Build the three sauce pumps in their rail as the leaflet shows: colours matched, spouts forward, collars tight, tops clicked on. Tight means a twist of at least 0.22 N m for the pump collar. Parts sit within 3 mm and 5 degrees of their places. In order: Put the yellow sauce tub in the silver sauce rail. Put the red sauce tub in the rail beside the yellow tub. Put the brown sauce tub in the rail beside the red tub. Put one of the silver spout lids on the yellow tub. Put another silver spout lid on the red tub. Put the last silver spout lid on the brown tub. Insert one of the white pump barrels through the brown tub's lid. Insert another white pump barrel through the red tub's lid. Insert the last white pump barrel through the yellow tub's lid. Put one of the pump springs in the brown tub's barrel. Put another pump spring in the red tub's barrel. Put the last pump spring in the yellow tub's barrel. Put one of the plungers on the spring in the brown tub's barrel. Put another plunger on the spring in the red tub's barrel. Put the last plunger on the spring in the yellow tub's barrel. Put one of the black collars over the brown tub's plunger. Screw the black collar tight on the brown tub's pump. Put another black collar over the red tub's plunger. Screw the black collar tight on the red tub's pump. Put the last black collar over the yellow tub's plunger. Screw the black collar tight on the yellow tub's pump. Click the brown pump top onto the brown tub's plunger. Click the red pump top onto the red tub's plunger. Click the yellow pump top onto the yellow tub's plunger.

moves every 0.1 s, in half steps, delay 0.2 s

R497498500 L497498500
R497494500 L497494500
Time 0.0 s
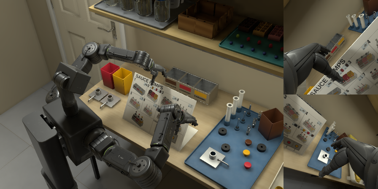C541 R530772508500600500578500563081t513490603i518589604m503589605r489590602l476588586e485735422 L505767593500600500422500437081t513510603i518411604m503410605r489410602l476412586e418731612

R497480500e501480501 L497480500e501484499
R497460500e501462501 L496462501e501466499
R494442500e500446503 L496444501e501450499
R494436500e500440503 L494436500e501444499
R494438500e500440503 L497436500e501444499
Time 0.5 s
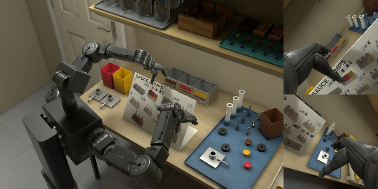C541 R530769508500600500578500563081t513490603i518589604m503589605r489590602l476588586e485733423 L505765593500600500422500437081t513510603i518411604m503410605r489410602l476412586e418728612

R497440500e501442501 L497440500e501444499
R497448500e501446501 L497448500e503448500
R497464500e503458500 L497464500e501458501
hold
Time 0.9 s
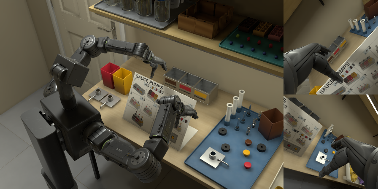C541 R530758508500600500578500563081t513490603i518589604m503589605r489590602l476588586e484723423 L505754593500600500422500437081t513510603i518411604m503410605r489410602l476412586e418719612

hold
hold
hold
Lt500501500i500499500
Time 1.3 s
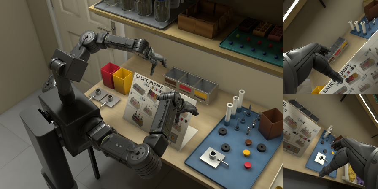C541 R530754508500600500578500563081t513490603i518589604m503589605r489590602l476588586e485718422 L505750593500600500422500437081t513510603i518411604m503410605r489410602l476412586e418713612

Lt500506498i500493497m500496498r500498499
Lt499513493i500486492m500490494r500493496l500496497
Lt500517489i500482488m500484490r500489493l499492495
R497498500 Lt499515489i500485488m500484489r500483488l498486488
Lt499509492m500489492l498485486
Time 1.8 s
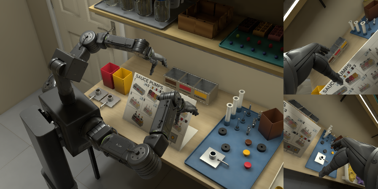C541 R530754508500600500578500563081t513490603i518589604m503589605r489590602l476588586e485718422 L505750593500600500422500437081t512516601i518405602m503406603r489408601l476412585e418713612

Lm500494495r500491493
Ll499495494
hold
Rt500499500i500501500 Lr500499499
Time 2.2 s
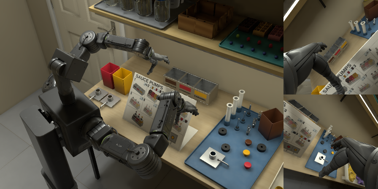C541 R530754508500600500578500563081t513490603i518589604m503589605r489590602l476588586e485718422 L505750593500600500422500437081t511531590i518391591m503390592r489391589l475396572e418713612

Rt500494498i500507497m500504498r500502499
Rt498487493i500515492m500511494r500508496l500504497
Rt499483489i500520487m500514491r500515491l499508494
Rt500485489i500514490m500514490r500516489l498514488
Rt501491491i500510491m500510492r500510492l498515486
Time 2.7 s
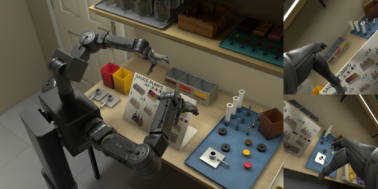C541 R530754508500600500578500563081t512484601i518595602m503594603r489593601l476588585e485718422 L505750593500600500422500437081t511531589i518390590m503389591r489389588l474395570e418713612

Ri500506494m500507494r500507494
Ri500505495r500504496l499505494
Ri500505494
Ri500504495
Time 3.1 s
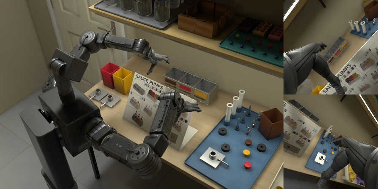C541 R530754508500600500578500563081t512469589i517608594m503609592r489608590l475604572e485718422 L505750593500600500422500437081t511531589i518390590m503389591r489389588l474395570e418713612

Ri500503495
hold
hold
R500502494i500499500 L480500511e484490509
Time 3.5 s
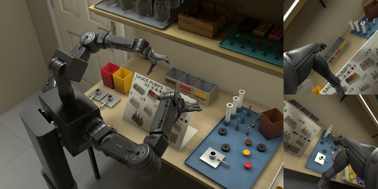C541 R530754508500600500578500563081t512469588i517612591m503610591r489611587l474605570e485718422 L505750593500600500422500437081t511531589i518390590m503389591r489389588l474395570e418713612

R506506489500502500500 L461504520e464478517
R511512482500504500500 L436506537e434462526
R514518476499506499500 L416508551e411452525
R517522471499508499500 L402508559e397450524
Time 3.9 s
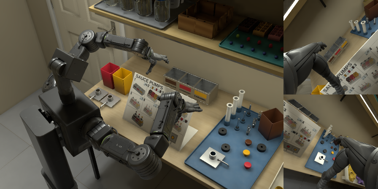C541 R531755507500600500578500563081t512469588i517611589m503610591r489611587l474605570e485719422 L503750595500600500422500437081t511531589i518390590m503389591r489389588l474395570e415712613

R520524468499508499500 L397508560e394468530
R520524468500508500500 L396508558e395490537
R521524470500508500500 L395508557e395508540
R521524470500508500500 L395508557e394520538
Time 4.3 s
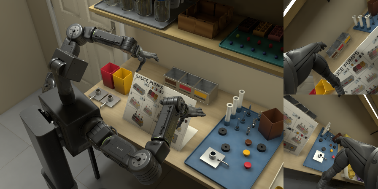C541 R534758503500600500580500559081t512469588i517610590m503610591r489611587l474605570e485724420 L488752604501600500422501437081t511531589i518390590m503389591r489389588l474395570e399704618

R520524468499508499500 L395510557e393528534
R521524467499508499500 L396510558e394536530
R521524467499508499500 L396510561e393542526
R524526467499508499500 L397510560e393548520
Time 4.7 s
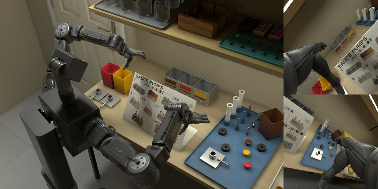C541 R538763498499600501583500556081t512469588i517610590m503610591r489611587l474605570e483725418 L471754613501600500422501437081t511531589i518390590m503389591r489389588l474395570e381706625

R522526468499508499500 L397510557e393554514
R522524468500508500500 L399516553e398560508
R522522468500508500500 L403524549
R524522467500508500500 L408540545
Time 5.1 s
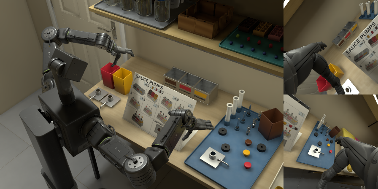C541 R542767492500600500585500552081t512469588i517610590m503610591r489611587l474605570e481724417 L454755623501600500422500437081t511531589i518390590m503389591r489389588l474395570e362714628

R524522467499508499500 L412554538
R524524467499508499500 L415566535
R522524468499508499500 L414572534
R521524470500508500500 L415574532
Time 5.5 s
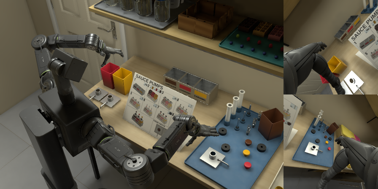C541 R547771487500600500588500548081t512469588i517610590m503610591r489611587l474605570e479724416 L439761631501600500422501437081t511531589i518390590m503389591r489389588l474395570e345727629

R521524470500508500500 L415572529
R518524470500508500500 L423568525
R517520471 L428560523
R514514476499506499500 L443548518
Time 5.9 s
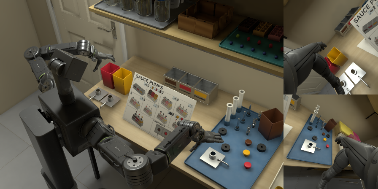C541 R551776482500600500590500544081t512469588i517610590m503610591r489611587l474605570e479724416 L425774636500600500422500437081t511531589i518390590m503389591r489389588l474395570e331743624

R509510483 L457536513
R506504489 L474520508
L487510504
hold
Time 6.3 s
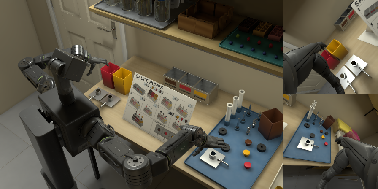C541 R553779478500600500591500541081t512469588i517610590m503610591r489611587l474605570e479724416 L415783640500600500422500437081t511531589i518390590m503389591r489389588l474395570e322754617

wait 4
R496498498 L497498497
hold
R496498498 L496496498
L496498498
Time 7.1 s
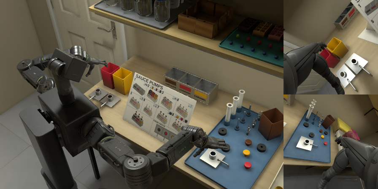C541 R554779477500600499591500541081t512469588i517610590m503610591r489611587l474605570e479724416 L413784640500600500422500437081t511531589i518390590m503389591r489389588l474395570e321755616

hold
hold
hold
B503499501
B510495505
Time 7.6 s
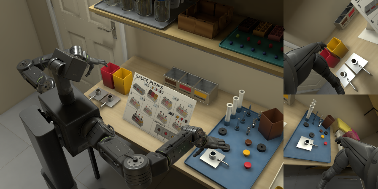C541 R554779477500600500591500541081t512469588i517610590m503610591r489611587l474605570e479724416 L413784640500600500422500437081t511531589i518390590m503389591r489389588l474395570e321755616

B521490510
B532485516
B542481520
B549478524
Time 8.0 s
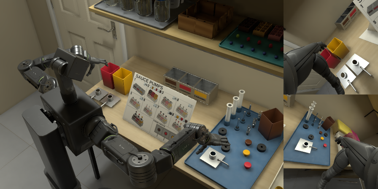C541 R559778482501600500591499542081t512469588i517610590m503610591r489611587l474605570e485724418 L415784642500600500424500436081t511531589i518390590m503389591r489389588l474395570e324755616

R504502502 B555475527
B558474529
B559473529
B558474528
